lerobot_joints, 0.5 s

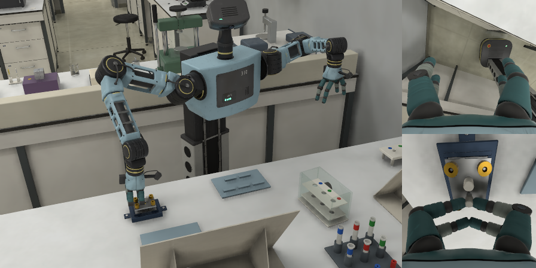R joints 36 125 -75 120 -87 52 -158, 215 -552 48, -5 -12 -99, 93 -37 0, 6, tips 19 -11 107, 19 12 107, -19 6 105, -19 -6 105. L joints 97 110 -77 134 -78 106 -64, 278 403 211, 0 0 -100, 0 -100 0, 112, tips 19 66 131, 19 -66 131, -19 -66 131, -19 66 131. Torso joints 757. Base. Camera 1361 -1053 988, -72 50 -48, 59 81 -4
{"right_j1.pos": 36.4, "right_j2.pos": 125.4, "right_j3.pos": -75.1, "right_j4.pos": 120.2, "right_j5.pos": -86.7, "right_j6.pos": 51.9, "right_j7.pos": -158.1, "right_grip.pos": 6, "right_thumb_x.pos": 18.6, "right_thumb_y.pos": -10.9, "right_thumb_z.pos": 107.3, "right_index_x.pos": 18.6, "right_index_y.pos": 11.7, "right_index_z.pos": 107.3, "right_middle_x.pos": -18.6, "right_middle_y.pos": 6.2, "right_middle_z.pos": 105.2, "right_ring_x.pos": -18.6, "right_ring_y.pos": -6.5, "right_ring_z.pos": 105.1, "left_j1.pos": 97.0, "left_j2.pos": 109.7, "left_j3.pos": -77.0, "left_j4.pos": 134.0, "left_j5.pos": -77.9, "left_j6.pos": 105.7, "left_j7.pos": -64.3, "left_grip.pos": 100, "left_thumb_x.pos": 18.6, "left_thumb_y.pos": 66.1, "left_thumb_z.pos": 131.0, "left_index_x.pos": 18.6, "left_index_y.pos": -66.1, "left_index_z.pos": 131.0, "left_middle_x.pos": -18.6, "left_middle_y.pos": -66.1, "left_middle_z.pos": 131.0, "left_ring_x.pos": -18.6, "left_ring_y.pos": 66.1, "left_ring_z.pos": 131.0, "t1.pos": 757.3, "forward.pos": 0.0, "left.pos": 0.0, "turn_left.pos": 0.0}

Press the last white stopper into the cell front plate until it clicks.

{"right_j1.pos": 36.3, "right_j2.pos": 125.5, "right_j3.pos": -75.0, "right_j4.pos": 120.4, "right_j5.pos": -87.1, "right_j6.pos": 52.0, "right_j7.pos": -157.8, "right_grip.pos": 16, "right_thumb_x.pos": 18.6, "right_thumb_y.pos": -18.0, "right_thumb_z.pos": 108.0, "right_index_x.pos": 18.6, "right_index_y.pos": 19.0, "right_index_z.pos": 107.9, "right_middle_x.pos": -18.6, "right_middle_y.pos": 15.0, "right_middle_z.pos": 106.5, "right_ring_x.pos": -18.6, "right_ring_y.pos": -15.3, "right_ring_z.pos": 106.5, "left_j1.pos": 97.0, "left_j2.pos": 109.6, "left_j3.pos": -77.0, "left_j4.pos": 134.0, "left_j5.pos": -77.8, "left_j6.pos": 105.7, "left_j7.pos": -64.3, "left_grip.pos": 100, "left_thumb_x.pos": 18.6, "left_thumb_y.pos": 66.1, "left_thumb_z.pos": 131.0, "left_index_x.pos": 18.6, "left_index_y.pos": -66.1, "left_index_z.pos": 131.0, "left_middle_x.pos": -18.6, "left_middle_y.pos": -66.1, "left_middle_z.pos": 131.0, "left_ring_x.pos": -18.6, "left_ring_y.pos": 66.2, "left_ring_z.pos": 131.0, "t1.pos": 757.2, "forward.pos": -0.1, "left.pos": 0.0, "turn_left.pos": 0.0}
